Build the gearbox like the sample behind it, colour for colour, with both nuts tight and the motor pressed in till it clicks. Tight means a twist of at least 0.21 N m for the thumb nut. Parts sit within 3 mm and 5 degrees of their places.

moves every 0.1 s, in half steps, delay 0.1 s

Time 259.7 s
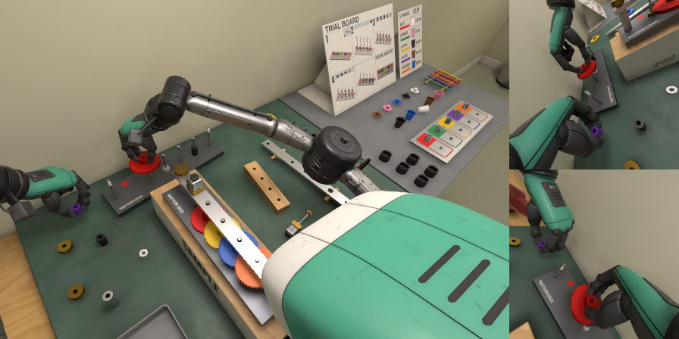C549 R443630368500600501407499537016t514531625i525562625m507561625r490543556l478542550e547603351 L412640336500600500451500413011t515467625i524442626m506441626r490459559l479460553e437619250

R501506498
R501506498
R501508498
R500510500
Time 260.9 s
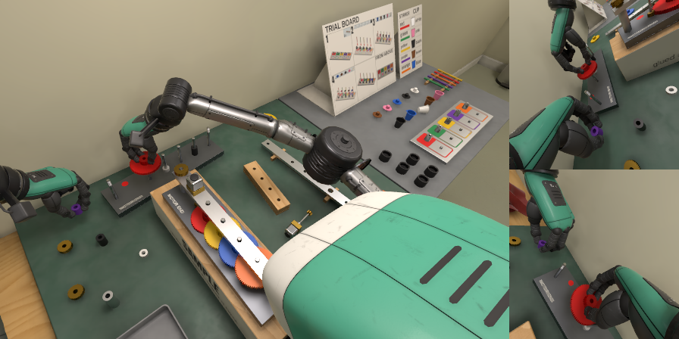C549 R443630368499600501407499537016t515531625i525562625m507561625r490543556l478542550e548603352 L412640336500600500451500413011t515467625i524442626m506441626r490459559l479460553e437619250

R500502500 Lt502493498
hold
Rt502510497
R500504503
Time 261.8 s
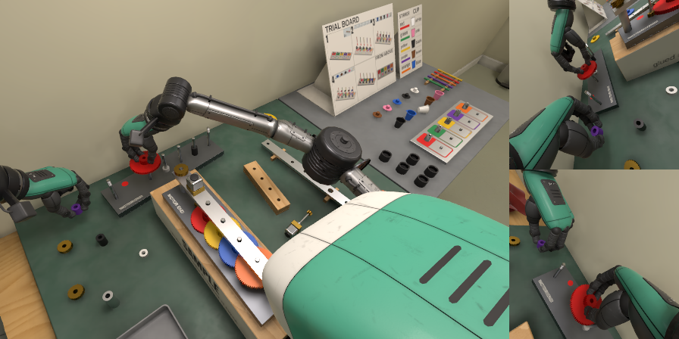C549 R443630368499600501407499537016t515531625i525562625m507561625r490543556l478542550e547603351 L412640336500600500451500413011t517467625i524441626m506441626r490459559l479460553e437619250

R501502498
hold
Lt499493498
R501502498
hold
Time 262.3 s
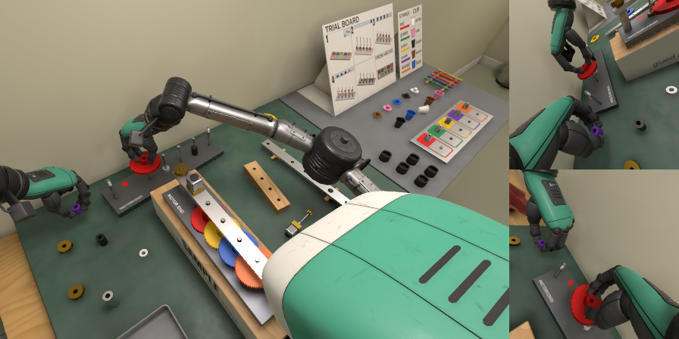C549 R443630368500600501407499536016t515531625i525562625m507561625r490543556l478542550e548603352 L412640336500600500451500413011t516467625i524441626m506441626r490459559l479460553e437619250

hold
hold
hold
R500504500
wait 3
R499504502
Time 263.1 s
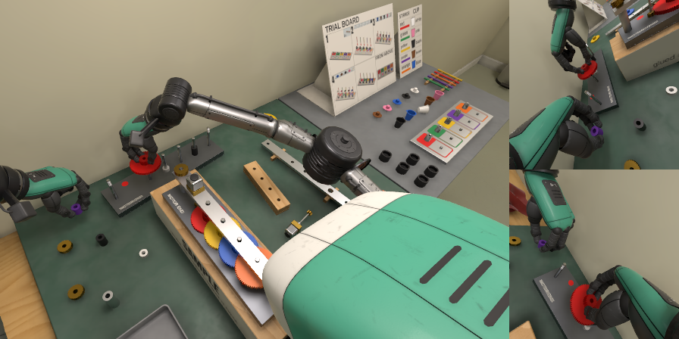C549 R443630368499600501407499537016t515531625i525562625m507561625r490543556l478542550e548603352 L412640336500600500451500413011t516467625i524441626m506441626r490459559l479460553e437619250

hold
R502504501
hold
R501504498
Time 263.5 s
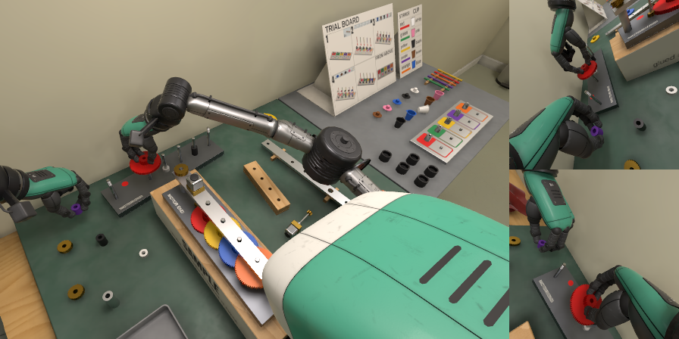C549 R443630368499600501407499537016t515531625i525562625m507561625r490543556l478542550e548604352 L412640336500600500451500413011t516467625i524441626m506441626r490459559l479460553e437619250

hold
R501504498
R501504498
R498504499
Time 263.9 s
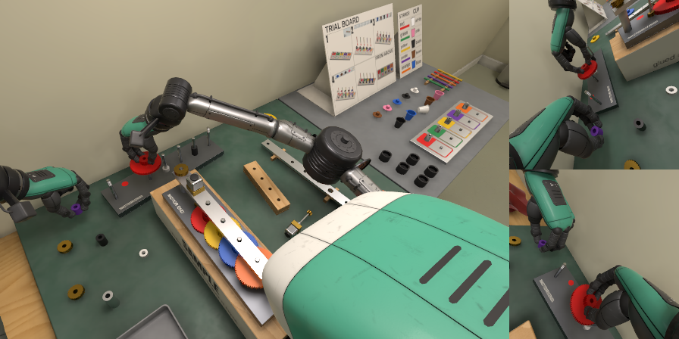C549 R443630368499600501407499537016t515531625i525562625m507561625r490543556l478542550e548604352 L412640336500600500451500413011t516467625i524441626m506441626r490459559l479460553e437619250

hold
R498504499
R499504502
hold
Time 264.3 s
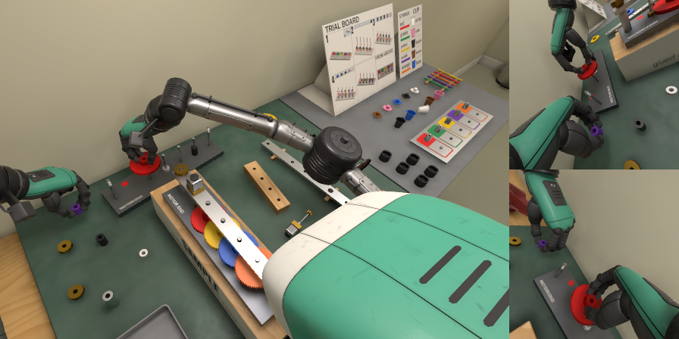C549 R443630368499600501407499537016t515531625i525562625m507561625r490543556l478542550e548603352 L412640336500600500451500413011t516467625i524441626m506441626r490459559l479460553e437619250

hold
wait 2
R502504501
hold
R503504503
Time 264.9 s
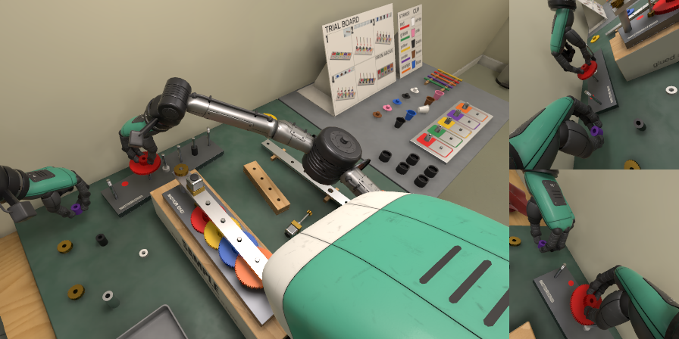C549 R443630368499600501407499536016t515531625i525562625m507561625r490543556l478542550e547604352 L412640336500600500451500413011t516467625i524441626m506441626r490459559l479460553e437619250

hold
hold
hold
R500504503
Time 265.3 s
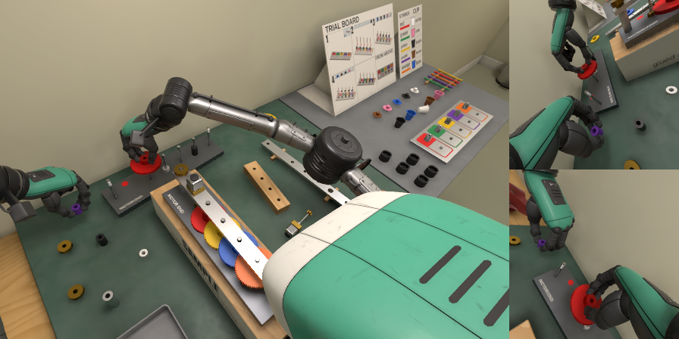C549 R443630368499600501407499537016t515531625i525562625m507561625r490543556l478542550e548604352 L412640336500600500451500413011t516467625i524441626m506441626r490459559l479460553e437619250

hold
R502504501 L500500500
hold
R503498500
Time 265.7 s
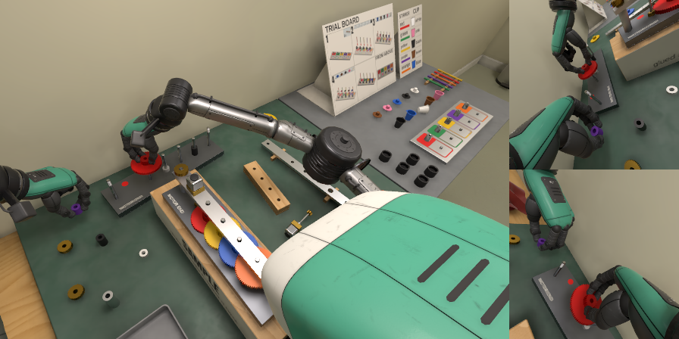C549 R443631369500600501407500537016t515531625i525562625m507561625r490543556l478542550e548604352 L411640336500600500451500413011t516467625i524441626m506441626r490459559l479460553e437619250

hold
hold
hold
R500500500
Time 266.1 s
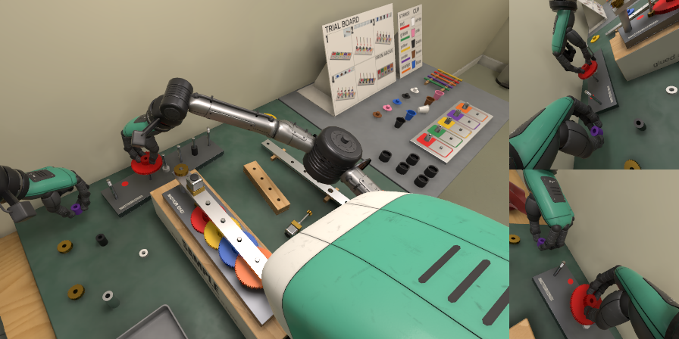C549 R443631369500600501407499537016t515531625i525562625m507561625r490543556l478542550e548604352 L411640336500600500451500413011t516467625i524441626m506441626r490459559l479460553e437619250

R498504499
R498506499i498493498m500497499
R498508499
R498508499
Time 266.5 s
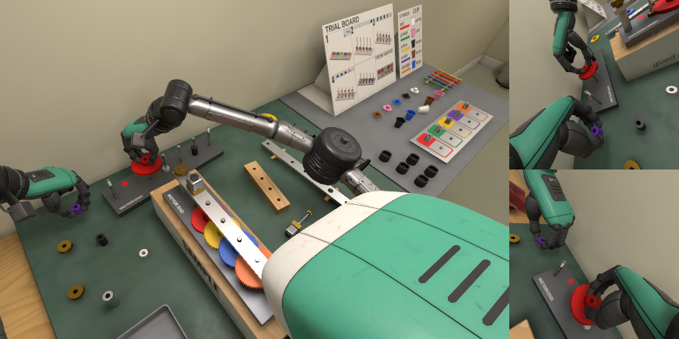C549 R443632369500600501407499536016t515531625i525562625m507561625r490543556l478542550e548604352 L411640336500600500451500413011t516467625i524441626m506441626r490459559l479460553e437619250

R498510499
R498512499
R498512499
R501506498
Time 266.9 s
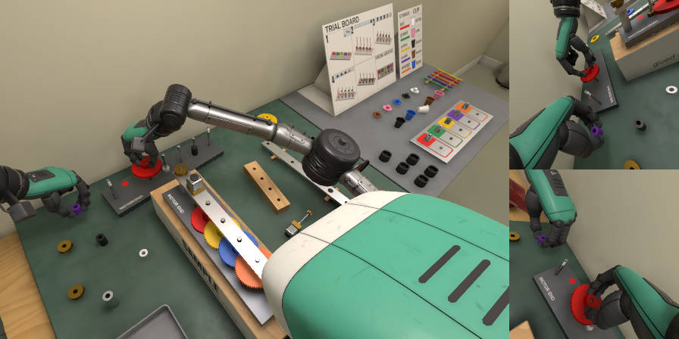C549 R443635369500600501407500537016t515531625i524562625m507561625r490543556l478542550e548606352 L411640336500600500451500413011t516467625i524441626m506441626r490459559l479460553e437619250

hold
hold
hold
R500500500
R500502500
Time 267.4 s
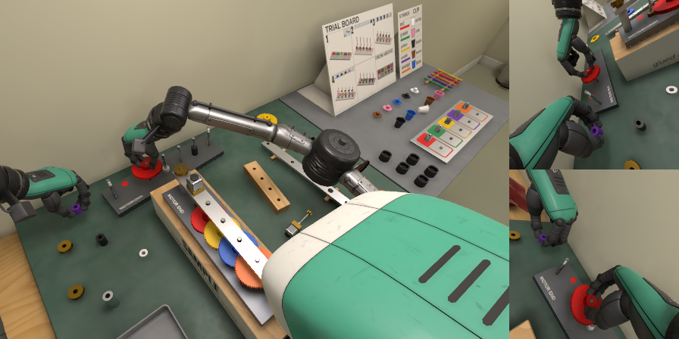C549 R443635368500600501407500536016t515531625i524562625m507561625r490543556l478542550e548606353 L412640336500600500451500413011t516467625i524441626m506441626r490459559l479460553e437619250

R501506498
R501510498
R500514500
R500518500t500510497
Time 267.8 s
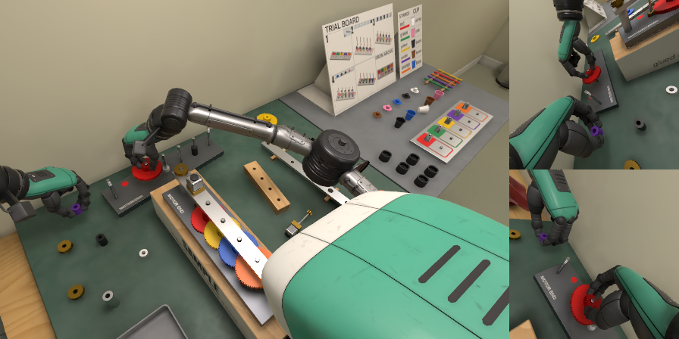C549 R443637368500600501407499536016t515531625i524562625m507561625r490543556l478542550e548607353 L412640336500600500451500413011t516467625i524441626m506441626r490459559l479460553e437619250

R501520498
R503520497
R501518498
R500518500
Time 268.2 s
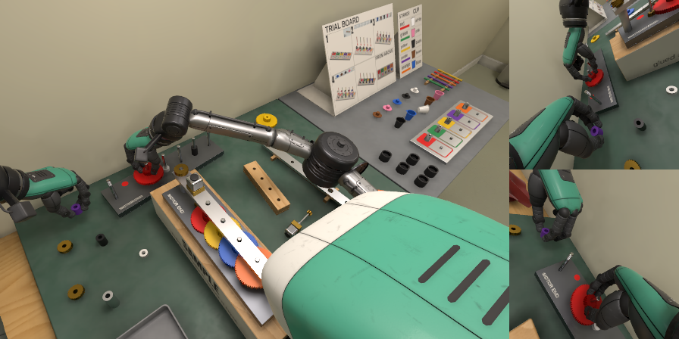C549 R443642368500600501407500537016t514531624i524562625m507561625r490543556l478542550e549610354 L412640336500600500451500413011t516467625i524441626m506441626r490459559l479460553e437619250

R501514498
R501510498
R501506498
R500504500
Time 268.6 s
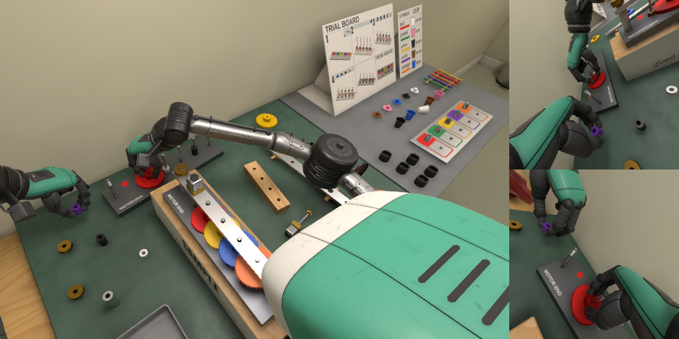C549 R443645368500600501407499536016t514531624i524562625m507561625r490543556l478542550e549611354 L411640336500600500451500413011t516467625i524441626m506441626r490459559l479460553e437619250

hold
hold
hold
Rt501505499i499497500m500498500
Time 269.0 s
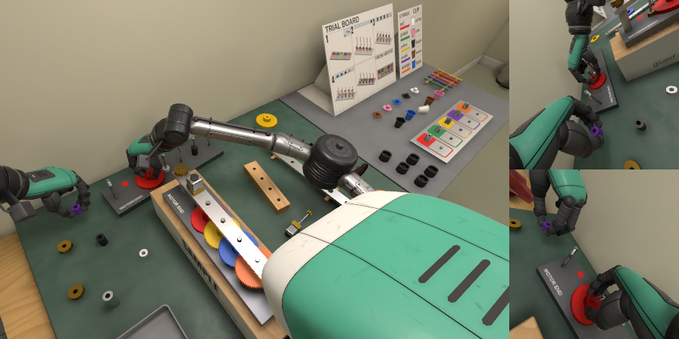C549 R443645368500600501407500537016t514531624i524562625m507561625r490543556l478542550e549611354 L411640336500600500451500413011t516467625i524441626m506441626r490459559l479460553e437619250

R501500498t501500500i500499500m500499500
Rt500499500i500501500m500501500
Rt500498500i500502500m500502500
Rt500498500i500502500m500503500
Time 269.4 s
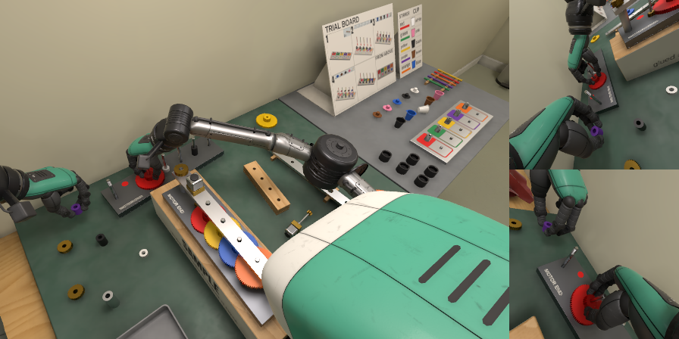C549 R443645368500600501407499536019t515529625i524564626m507563626r490543556l478542550e549611354 L412640336500600500451500413011t516467625i524441626m506441626r490459559l479460553e437619250

Rt500497500i500503500m500503500
Rt500491499i500509499m500509499r500498503l500498503
Rt500487499i499512499m500511499r500497504l500499503
Rt500488500i499509500r500498506l501498506
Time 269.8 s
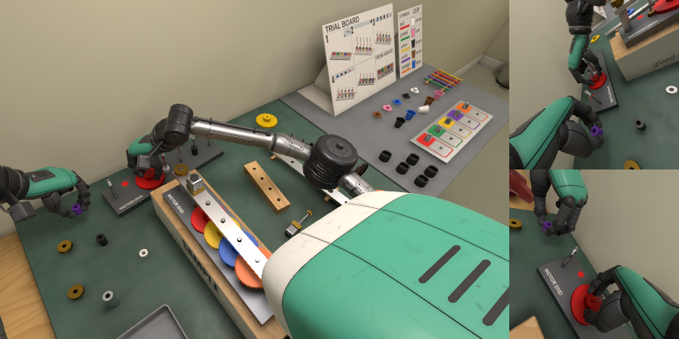C549 R443646368500600501407500537030t515524624i524569625m507568625r490542558l478541552e549611354 L412640336500600500451500413011t516467625i524441626m506441626r490459559l479460553e437619250

Rt500496500i500504500l501499503
Rt500501500l501498503 Li499504499m500505498
Rr500500502l501499503
Rr500500502l500500503
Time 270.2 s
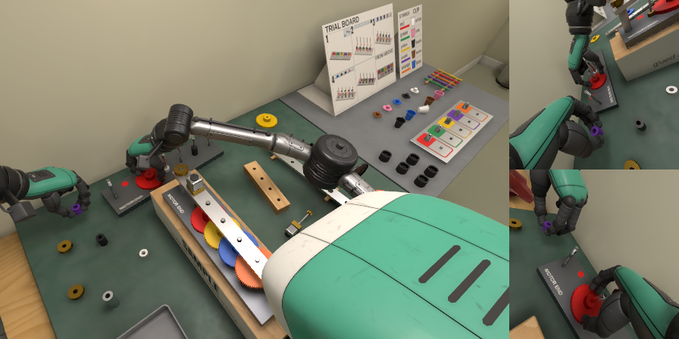C549 R443646368500600501407500536043t515517624i524575625m507575625r490541562l479539556e549611354 L412640336500600500451500413011t516467625i524442626m507441626r490459559l479460553e437619250

Rr500500502l500500502
Rr500500502l500500501
Rr500500502l500500501
hold
R500496500
R500492500
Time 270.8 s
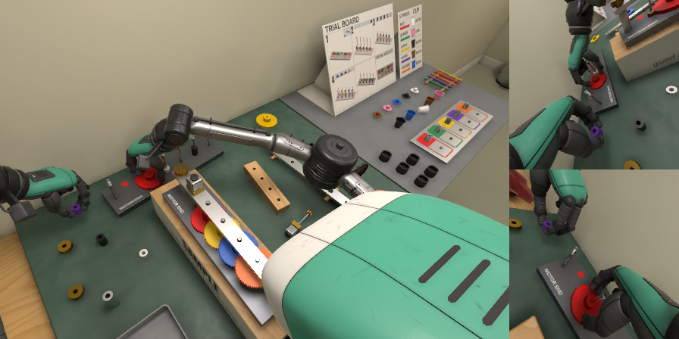C549 R443646368500600501407500537043t515518624i524575625m507575625r490540566l479539560e549611354 L412640336500600500451500413011t516467625i524442626m507441626r490459559l479460553e437619250

R500482500e500484497
R500470500
R501458498
R501450498
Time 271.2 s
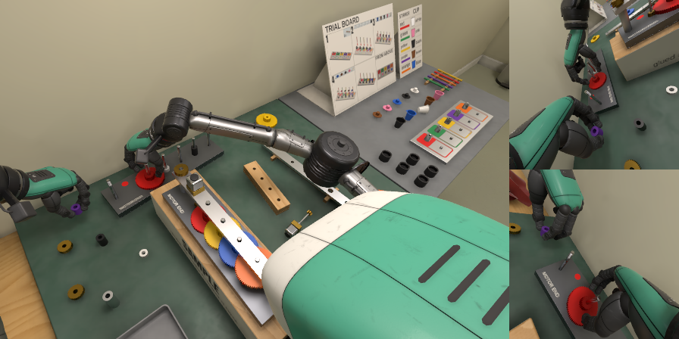C549 R443640368500600501407500537043t515518624i524575625m507575625r490540566l479539560e549608354 L412640336500600500451500413011t516467625i524442626m507441626r490459559l479460553e437619250

R503440503 L500496500
R509438505 L502494501
R521444515 L503486503500498500500
R535458529 L505478504
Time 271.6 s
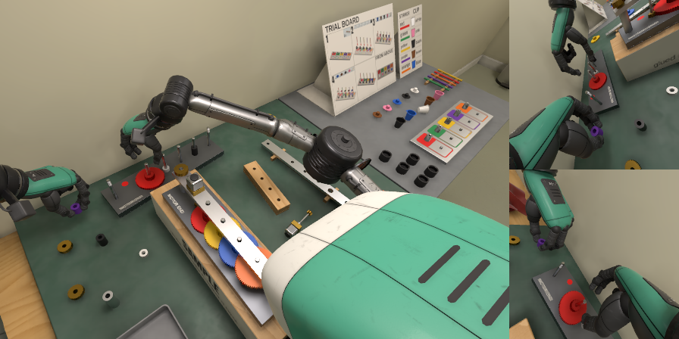C549 R444628369500600501407499536043t515518624i524575625m507575625r490540566l479539560e548603352 L412640337500600500452500413011t516467625i524442626m507441626r490459559l479460553e437619250

R551472542 L506470505500496500500
R561486551e553496534 L506462508500494500500
R566494555 L507456511500492500500
R567496554 L508450515502492501500
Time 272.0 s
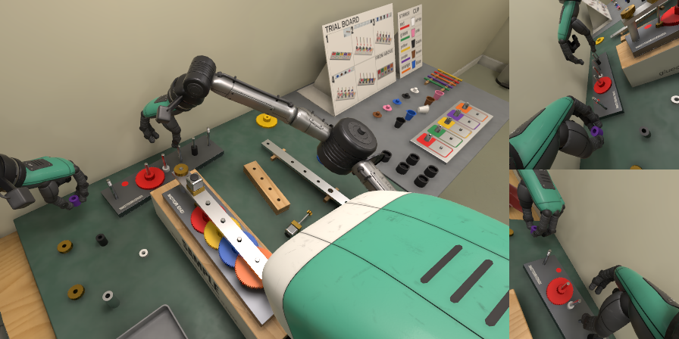C549 R456623379499600501407499537043t515518624i524575625m507575625r490540566l479539560e556602357 L413632338500600500455500411011t516467625i524442626m507441626r490459559l479460553e438616252

R567500554 L518458523500490500500
R566496555 L527466530500486500500
R566496555498500499500 L539480538500484500500
R566500555e550504518 L547488544502482501500
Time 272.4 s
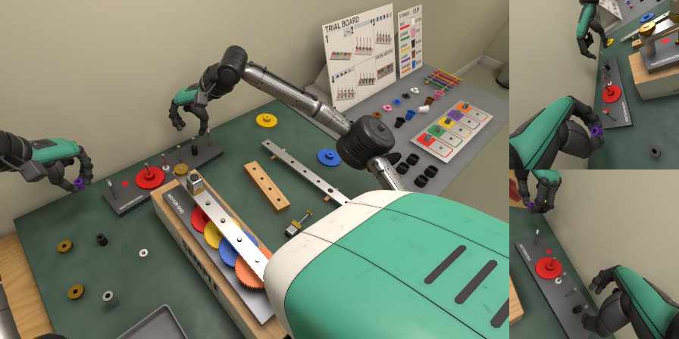C549 R472623392500600500407499537043t515518624i524575625m507575625r490540566l479539560e571604365 L418624345500600500465500406011t516467625i524442626m507441626r490459559l479460553e440611256

R565504557498502499500 L552496546500482500500
R564510558500504500500 L554500548500482500500
R559510557500504500500 L551498548502482501500e510492516
R561514558500506500500 L551500545500482500500
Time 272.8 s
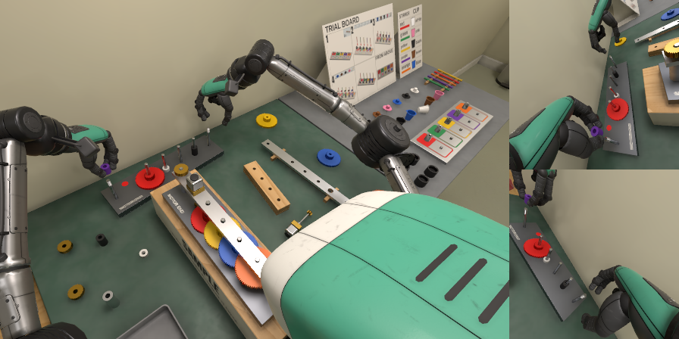C549 R484625403500600500408499538043t515518624i524575625m507575625r490540566l479539560e580606367 L428624354500600500476500403011t516467625i524442626m507441626r490459559l479460553e441612259

R561512558500506500500 L550500547500482500500
R562518557498506499500 L550504549500482500500r500499499
R561516558500506500500 L549502551502482501500
R562514560501506498500 L551500548502482501500
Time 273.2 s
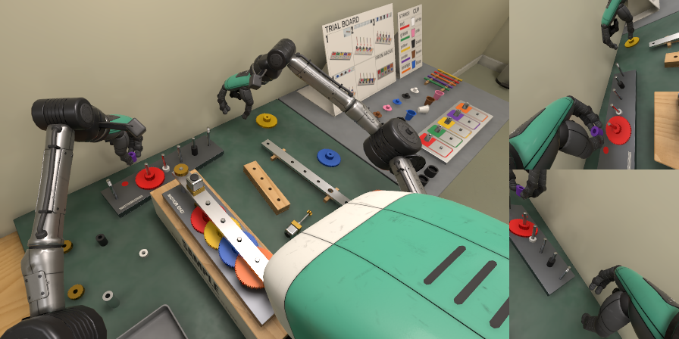C549 R499628418500600500410500543043t515518624i524575625m507575625r490540566l479539560e590609369 L441624366500600500492500400011t516467625i524442626m507441626r490458558l479460553e446610267

R561512558501506498500 L552500546500484500500
R558512559500506500500e522500502 L551504545500486500500
R558516559500506500500 L547508544500486500500e524490530
R558518559500506500500 L541512545500488500500
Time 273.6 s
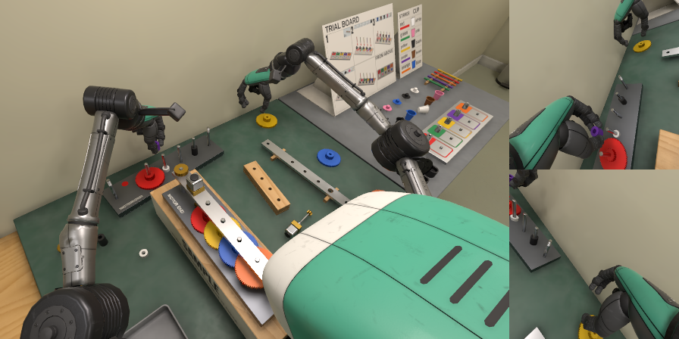C549 R513632431500600500412500547043t515518624i524575625m507575625r490540566l479539560e594610369 L452626376500600499503499400011t516467625i524442626m507441626r490458558l479460553e452609274

R553522552 L536504541503490500500
R544538541 L534510534502492501500t501492498i499504498m499505497l500499500
R528550529500502500500 L522510526502494501500
R514556517 L512514517t501493498i499503499m499504498
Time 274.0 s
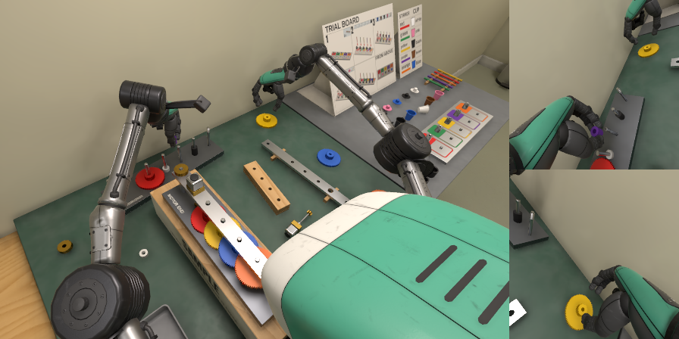C549 R521638439500600500412500548043t515518624i524575625m507575625r490540566l479539560e596612369 L458627383500600500509500400010t516467625i524442625m506441625r490458558l478459553e457607279

R506554505 L505516507
R500544500 L504510501
R501530498 L501504498
R501518498
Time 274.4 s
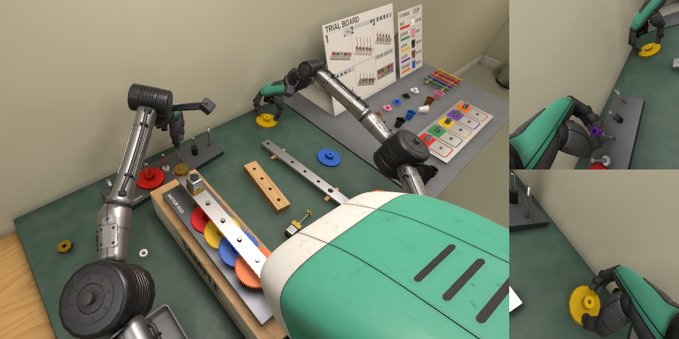C549 R523650441500600500413500549043t515518624i524575625m507575625r490540566l479539560e598618369 L459630385500600500510500400011t516467625i524442625m506442625r490458558l478459553e458609281

R501510498
hold
hold
Rt500504500i500496500m500496500
Lt499493498m500503499
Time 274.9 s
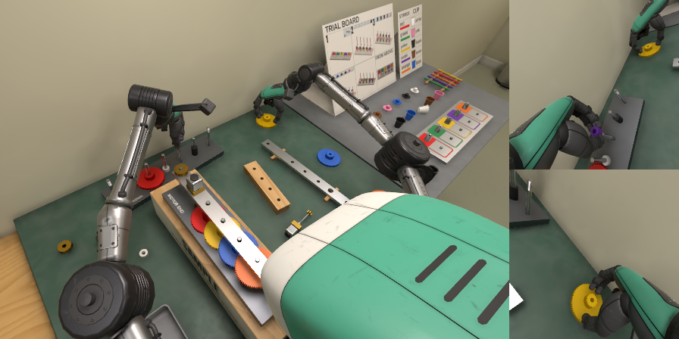C549 R523651441500600500413500549042t515518624i524575625m507575625r490540566l479539560e599618369 L459630385500600500510500400011t516467625i524442625m506442625r490458558l478459553e458609281

Ri500496500m500496500
Rt500504500i500495500m500496500
Rm500496500
Ri500495500m500496500
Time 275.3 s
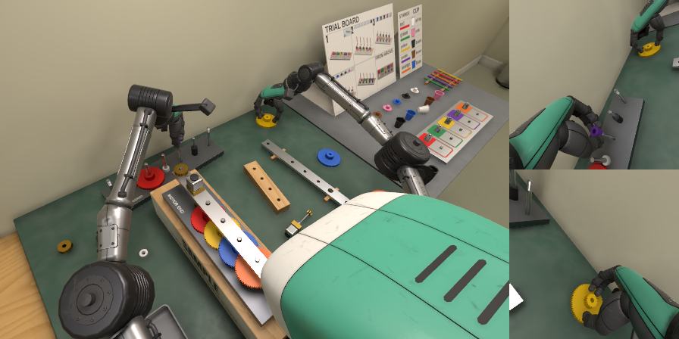C549 R523651441500600500413500549034t515522624i524571625m507570625r490540566l479539560e599618369 L459630385500600500510500400011t515467625i524442625m506441625r490458558l478459553e458609281

Rt500503500i500495500m500496500
R500500500t500503500i500495500m500496500
R500496500t500503500i499495500m500496500
R498488499t500504500i499495500m500496500
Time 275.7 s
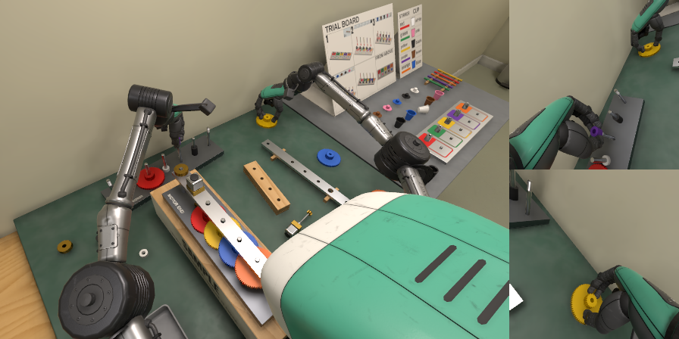C549 R523651441500600500413500549025t515525624i524566625m507565625r490540566l479539560e599618369 L459630385500600500510500400011t515467625i524442625m506441625r490458558l478459553e458609281

R498476499i500495500m500496500
R500468497t500504500i500495500m500496500e496480499
R500464497501498498500t500504500i500495500m500496500
R497462495501496498500t500504500i500495500m500496500
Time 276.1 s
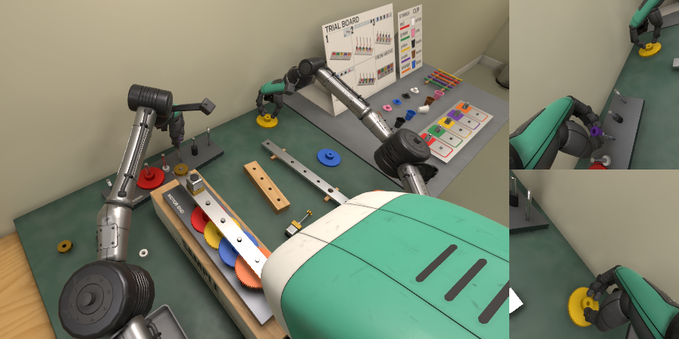C549 R522645441500600500413500549016t515529624i524560625m507560625r490540566l479539560e598616369 L459630385500600500510500400011t515467625i524442625m506441625r490458558l478459553e458609281

R495466491500492500500t500504500i500495500m500496500
R490470484500488500500t500504500i500494500m500496500
R486480476500482500500t500504500i500494499m500495500
R482488472500476500500t500504500i500496499m500495500
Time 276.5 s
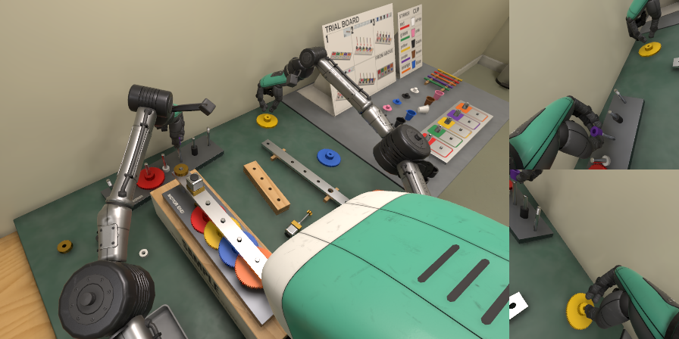C549 R521639438500600500409500542006t515534624i524553626m507555625r490540566l479539560e596613369 L459630385500600500510500400011t515467625i524442625m506441625r490458558l478459553e458608281

R480494468500474500500t500504500i500498500
R478498466500474500500t500504500 L500500500
R478500466499474502500t500504500
R478498466499472502500t500504500
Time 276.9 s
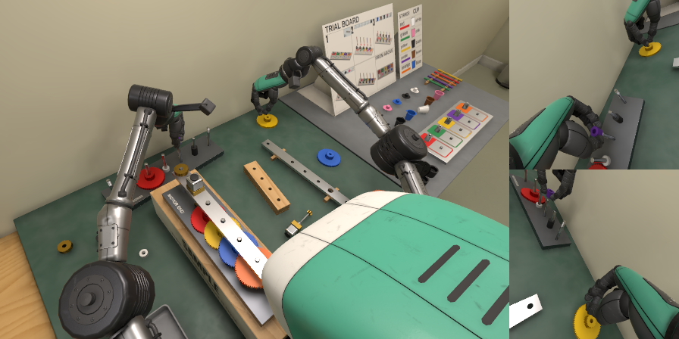C549 R516638431500600500403500524000t515538624i524551626m507551625r490540566l479539560e594613369 L459630385500600500510500400011t515467625i524442625m506441625r490458558l478459553e458608281

R480498465500472500500t500504500
R480496465500474500500t500503499i499498499m499498499
R478496466500474500500t500507497i499496498m499496498r500500497l500500498
R477496468500474500500t501508497i499495498m499495498l501500497
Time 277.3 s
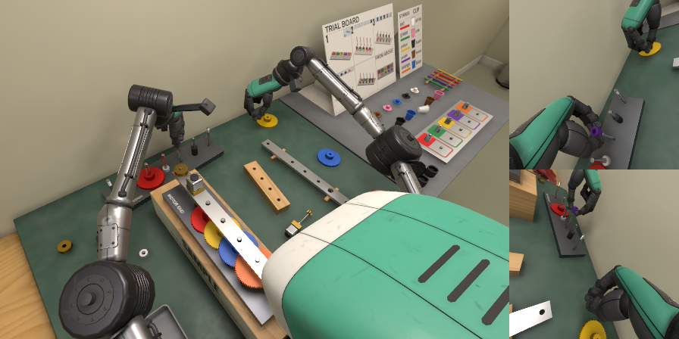C549 R512637424500600500400500503000t515541624i524550625m506551625r490540566l479539560e592614369 L459630385500600500510500400011t515467625i524442625m506441625r490458558l478459553e458608281

R478498466498474499500r500500497
R478498466498472499500t501507498r500500497l501501497
R478498466500472500500r500500497e478492498
R478498466500474500500r500500497l500500498
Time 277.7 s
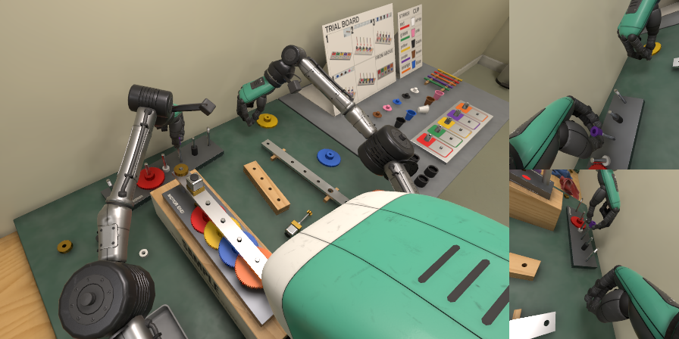C549 R506637416500600500402500480000t515542624i524549625m506549625r490540561l479540555e586613369 L459630385500600500510500400011t515467625i524442625m506441625r490458558l478459553e458608281

R478496466500474500500r500500497l500500498
R480498468499474502500l500500498
R480498471500476500500r500501497l500501498
R484498476500480500500l500501498
